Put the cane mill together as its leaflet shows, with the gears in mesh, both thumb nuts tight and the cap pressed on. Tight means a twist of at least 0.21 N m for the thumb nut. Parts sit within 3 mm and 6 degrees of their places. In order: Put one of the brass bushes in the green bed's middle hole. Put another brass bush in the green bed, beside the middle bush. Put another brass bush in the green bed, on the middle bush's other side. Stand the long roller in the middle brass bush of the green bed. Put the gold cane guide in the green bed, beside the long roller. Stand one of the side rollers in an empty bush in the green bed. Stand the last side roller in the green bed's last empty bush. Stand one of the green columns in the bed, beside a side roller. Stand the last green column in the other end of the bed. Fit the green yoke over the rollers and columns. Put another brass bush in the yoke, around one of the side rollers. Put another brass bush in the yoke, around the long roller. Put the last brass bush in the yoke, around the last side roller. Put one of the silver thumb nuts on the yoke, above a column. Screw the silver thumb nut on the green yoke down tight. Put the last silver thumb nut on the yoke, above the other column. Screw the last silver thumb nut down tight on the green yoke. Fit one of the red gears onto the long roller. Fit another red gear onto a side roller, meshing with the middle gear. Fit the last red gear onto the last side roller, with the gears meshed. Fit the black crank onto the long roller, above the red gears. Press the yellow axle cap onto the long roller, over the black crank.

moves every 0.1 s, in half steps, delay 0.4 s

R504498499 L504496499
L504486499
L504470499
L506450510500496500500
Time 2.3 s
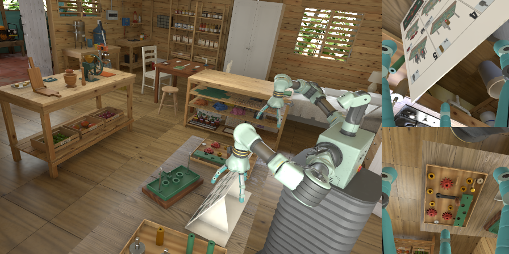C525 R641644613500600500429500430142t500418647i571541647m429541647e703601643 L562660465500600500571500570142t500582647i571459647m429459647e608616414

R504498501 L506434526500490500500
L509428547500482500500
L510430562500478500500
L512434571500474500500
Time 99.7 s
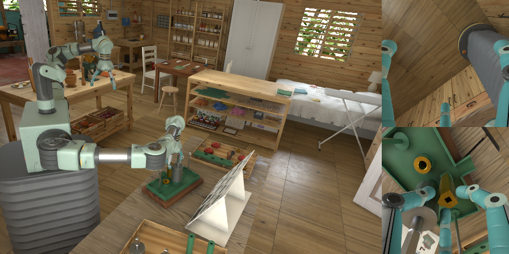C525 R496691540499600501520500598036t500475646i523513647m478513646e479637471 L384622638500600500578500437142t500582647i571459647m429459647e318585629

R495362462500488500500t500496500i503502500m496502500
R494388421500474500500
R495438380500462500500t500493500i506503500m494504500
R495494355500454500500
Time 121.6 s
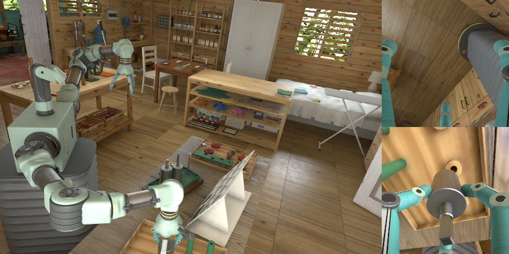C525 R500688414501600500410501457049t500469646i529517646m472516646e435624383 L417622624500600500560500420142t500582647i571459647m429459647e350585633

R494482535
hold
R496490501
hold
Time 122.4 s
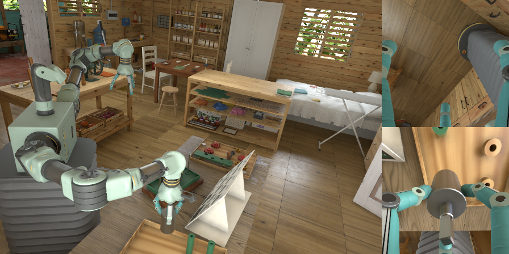C525 R499681440501600500418500443049t500469646i529517646m472516646e445618394 L417622625500600500560500420142t500582647i571459647m429459647e350585633

B512514541
B516518555
B519522565
R498490508 B520523570
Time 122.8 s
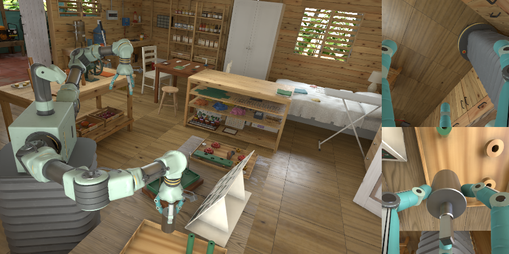C525 R501681442501600500419501441049t500469646i529517646m472517646e446618396 L415622626500600500561500421142t500582647i571459647m429459647e349585634

Rt500532485i463476476m536477476 B520523570
B518521564
B515518553
B510513538
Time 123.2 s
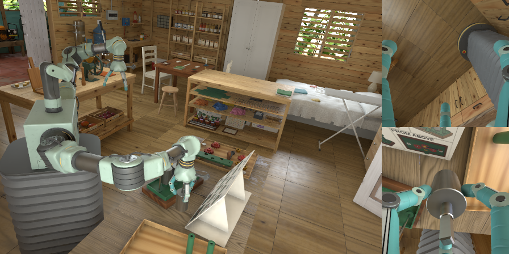C525 R516681482500600500431500427049t500469646i529517646m472517646e471618427 L397623647499600500575500434142t500582647i571459647m429459647e329585641

B506507521
hold
hold
hold
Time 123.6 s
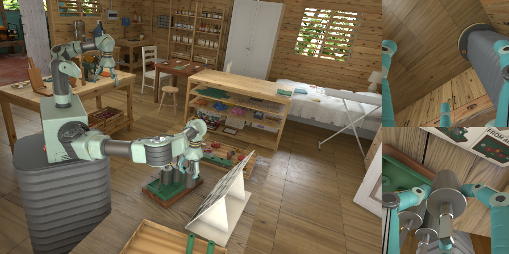C525 R521681514501600500443500418049t500469646i529517646m472516646e484618449 L379622659500600499584500445142t500582647i571459647m429459647e315585643

hold
hold
hold
hold
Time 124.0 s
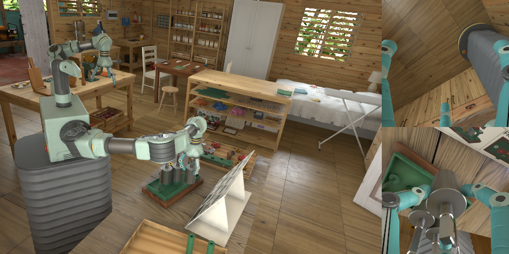C525 R522681518501600500444500417049t500469646i529517646m472516646e487618456 L377622660500600500585500447142t500582647i571459647m429459647e311585644

hold
hold
hold
hold
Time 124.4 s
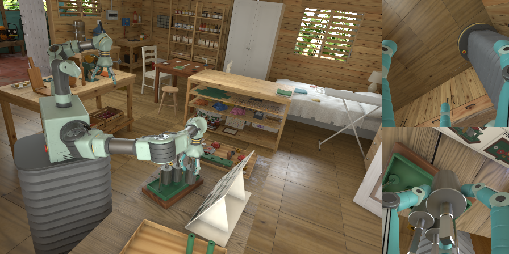C525 R522681518501600500445500417049t500469646i529517646m472516646e487618456 L377622660500600500585500447142t500582647i571459647m429459647e312585644

R496488501
R494474507
R490452514500498500500
R486418523500496500500
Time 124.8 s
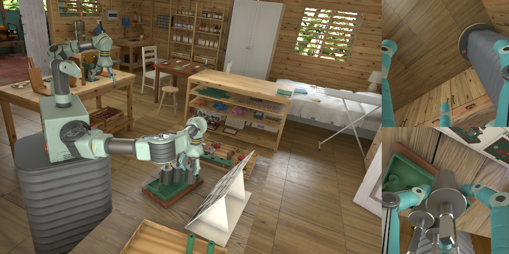C525 R521681518501600500445500417049t500469646i529517646m472516646e487618456 L377622660500600500585500447142t500582647i571459647m429459647e311585644

R482390531500496500500
R481368539500494500500
R481360547500494500500
R471370563500492500500
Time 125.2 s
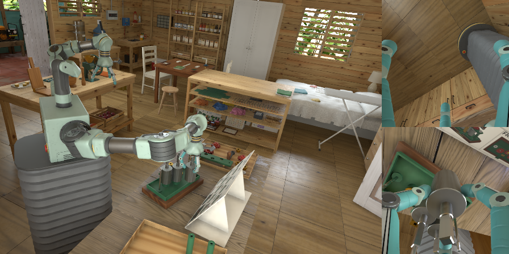C525 R521675520500600500445500416049t500469646i529517646m472516646e487615458 L377622660499600500585500447142t500582647i571459647m429459647e311585644

R463396580500490500500
R457466586500488500500
R462538583500488500500
R470596567500490500500
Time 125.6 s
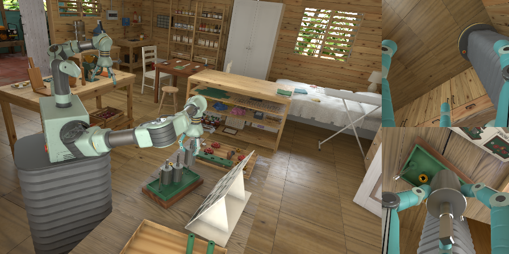C525 R518655527500600500448500415049t500469646i529517646m472516646e485606463 L377622660500600500585500447142t500582647i571459647m429459647e311585644

R478618550500492498500
R484618533
R487610522
R491584512502498500500
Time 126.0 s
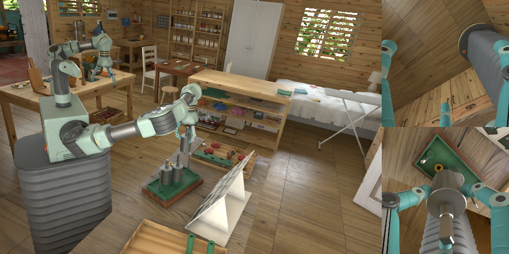C525 R511652542500600500454500411049t500469646i529517646m472516646e485600476 L376622661500600500585500447142t500582647i571459647m429459647e312585644

R493558504
R496528501
hold
hold
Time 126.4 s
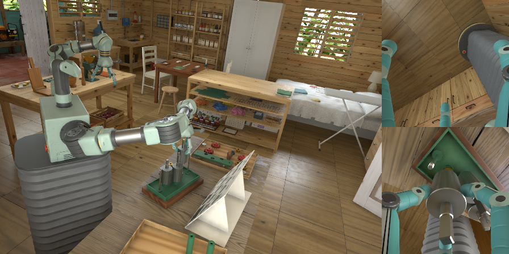C525 R509675549501600500457500410049t500469646i529517646m472516646e490612481 L377622660500600500585500447142t500582647i571459647m429459647e311585644

hold
Ri463475475m536476475
hold
hold
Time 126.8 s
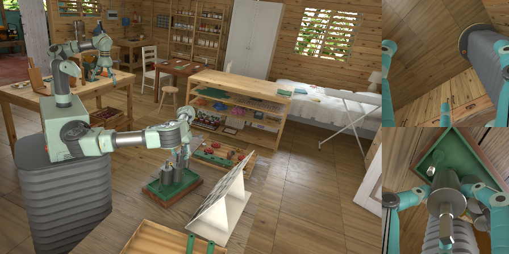C525 R509681550500600500458500409048t500469646i529517646m472516646e491618481 L377622660500600500585500447142t500582647i571459647m429459647e311585644

R499490496
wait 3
R496498493500504500500
R495506488500508500500
R493512484500510500500
R494512482500510500500
R495508488
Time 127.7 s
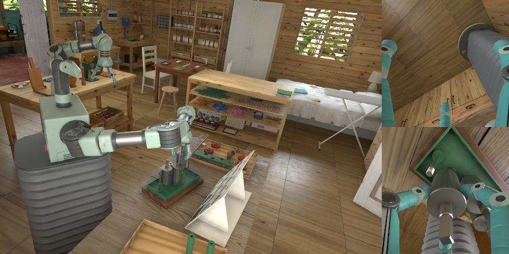C525 R509681550500600500458500409048t500469646i529517646m472516646e491618481 L377622660500600500585500447142t500582647i571459647m429459647e311585644

R497508493
R498506500
R498506500
R498502500
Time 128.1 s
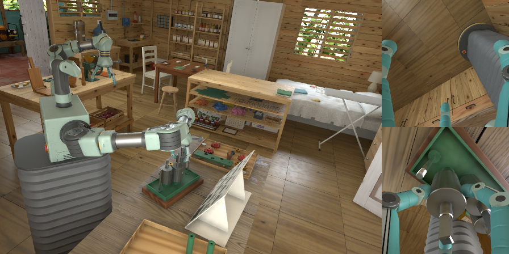C525 R508684548500600500453500412048t500469646i529517646m472516646e491620479 L377622661500600500585500447142t500582647i571459647m429459647e311585644

hold
hold
hold
R499494498
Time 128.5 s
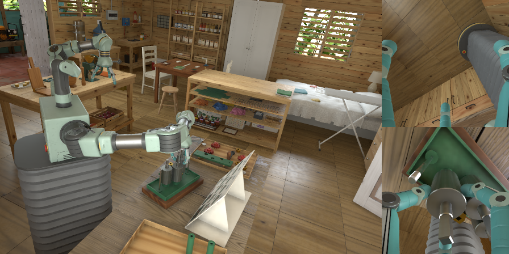C525 R508687547500600500452500412049t500468646i529517646m472516646e492621479 L377622660500600500585500447142t500582647i571459647m429459647e311585644

R499500498
R499504496
R499510496t500524490i471480483m528481484
R499506496t500509497i489493496m510493496
Rt500499500i501500500m499500500
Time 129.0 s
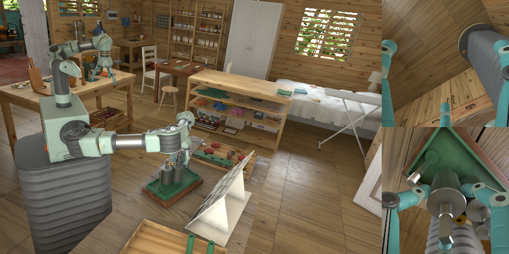C525 R508688547500600500452500412048t500469646i529517646m472516646e492622479 L377622660500600500585500447142t500582647i571459647m429459647e311585644

R499494498500500498500t500498500i502501500m499501500
Rt500497500i502501500m498501500
Rt500497500i503502500m497502500
Rt500495500i504502500m496503500
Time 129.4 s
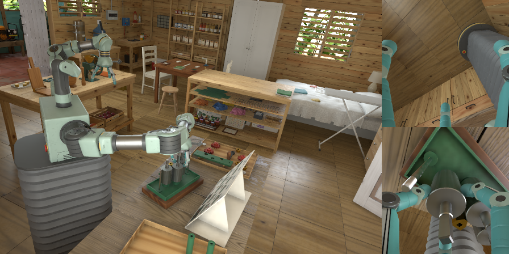C525 R509690547500600500452500412049t500468646i529517646m472516646e492623479 L377622660500600500585500447142t500582647i571459647m429459647e311585644

Ri503501500
hold
hold
R497494497
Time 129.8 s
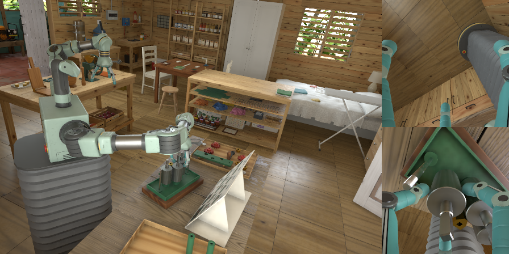C525 R509690547501600500452501412057t500464647i532519647m469518646e492623479 L376622660500600500585500447142t500582647i571459647m429459647e312585644

R497478497
R499454496
R503422488
R507396477
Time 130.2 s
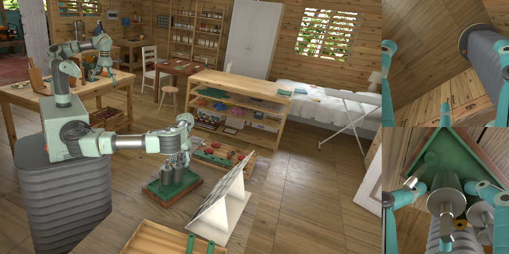C525 R509690547501600500452500412063t500460647i535520647m466520646e492623479 L377622661500600500585500447142t500582647i571459647m429459647e312585644

R511374455
R514368433i499500500
R521388402t500504499i495497499m505497499
R527420375t500501500i498499500m501499500
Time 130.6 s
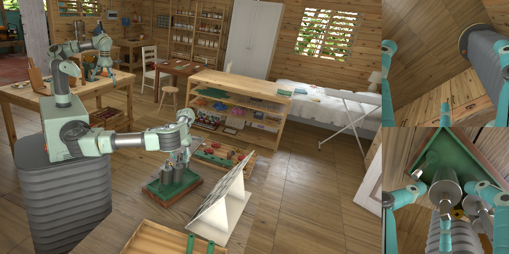C525 R509681546501600500452500412064t500460647i535520647m466520646e491619478 L377622661500600500585500447142t500582647i571459647m429459647e312585644

R535454350t500504499i495497499m505497499
R538474340t500502501i499500501m501499501
R541488337t500503499i495498499m505497499
R542492339t500500501i501501501m500500501
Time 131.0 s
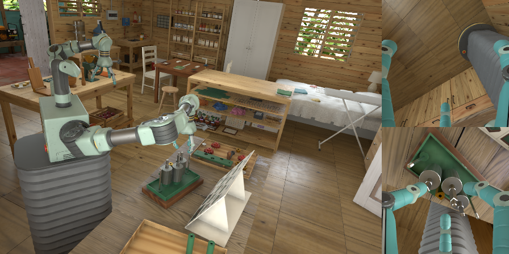C525 R512660534501600500452501412059t500462646i532518646m467519646e487607470 L376622661500600500585500447142t500582647i571459647m429459647e311585644

R542490339
R542486339t500501501i500500501m500500501
R540486339t500504499i495497499m505497499
R542486341t500501500i499499500m501500500
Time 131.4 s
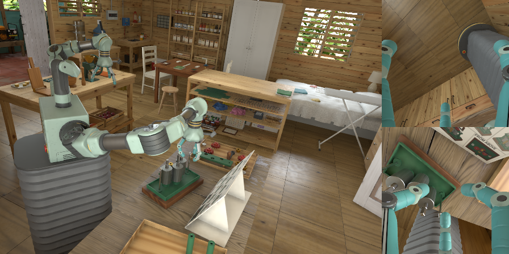C525 R520655502501600501452501412052t500465646i529517646m471517646e479607445 L377622660500600500585500447142t500582647i571459647m429459647e312585644

R543488344t500501500
R545490346i501501500
R543492346m499500500
R540502347e501514494
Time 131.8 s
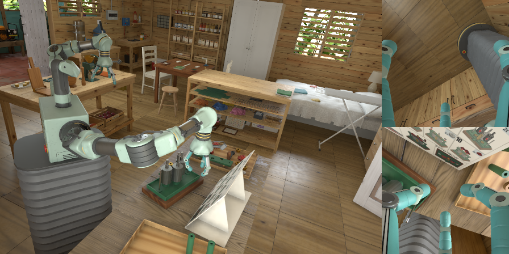C525 R527653477501600501452501412049t500467646i528516646m472516646e474609434 L377622660500600500585500447142t500582647i571459647m429459647e312585644

R532540364e508538492
R527586385e511554490
R522618409
R518620430t500503500i497498500m503498500
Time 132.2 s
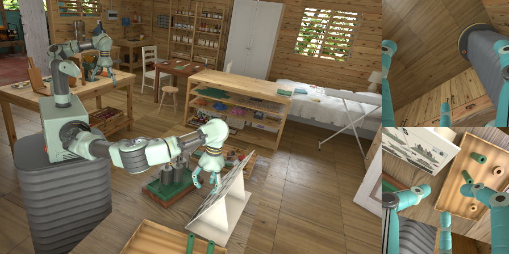C525 R535652449500600501452501412051t500467647i529517647m471517647e470610428 L377622660500600500585500447142t500582647i571459647m429459647e312585644

R509600455t500505498i494496498m507496498
R502572476t500502500i498498500m503499500
R497536493t500506499i493496498m507496498
R496512501t500498501i501501501m499501501
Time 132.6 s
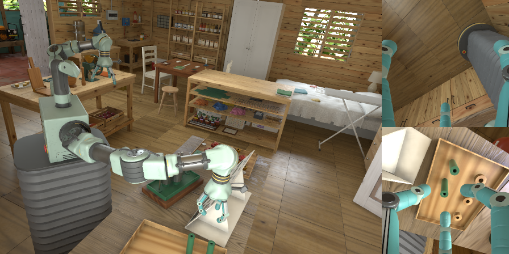C525 R540668429500600501452501412050t500467647i529517646m471517647e470618426 L377622660500600500585500447142t500582647i571459647m429459647e312585644

Rt500499501
hold
R498496500
Ri501500500
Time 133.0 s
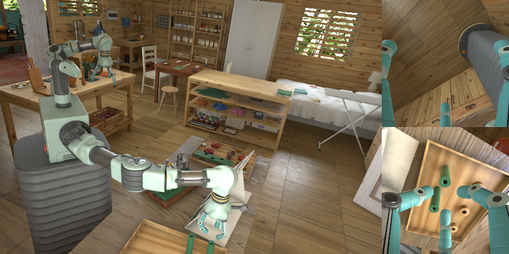C525 R542681424500600500452500412038t500473646i523513645m477513645e471625424 L377622660500600500585500447142t500582647i571459647m429459647e312585644

hold
hold
hold
R495496503
